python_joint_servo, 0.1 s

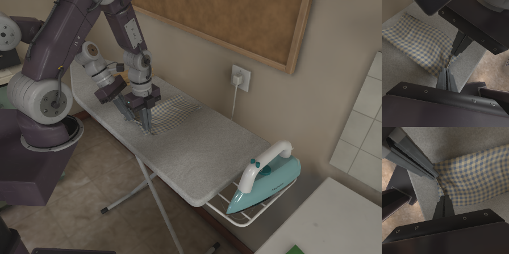R joints 35 37 125 0 16 -80, 323 -370 909, 3 -2 -100, 72 -70 4, 2. L joints -47 68 60 40 43 -90, 367 -303 914, -13 -49 -86, -95 32 -3, 2. Torso joints 722. Camera -498 -547 1554, 79 2 -62, 4 -100 2
right.servo_j([0.603, 0.637, 2.183, -0.006, 0.279, -1.396])
right.gripper.move(0.002)
left.servo_j([-0.813, 1.180, 1.046, 0.690, 0.746, -1.570])
left.gripper.move(0.002)
torso.move(0.722)

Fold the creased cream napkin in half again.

right.servo_j([0.585, 0.685, 2.151, -0.014, 0.261, -1.371])
left.servo_j([-0.814, 1.179, 1.047, 0.685, 0.745, -1.565])
left.gripper.move(0.003)
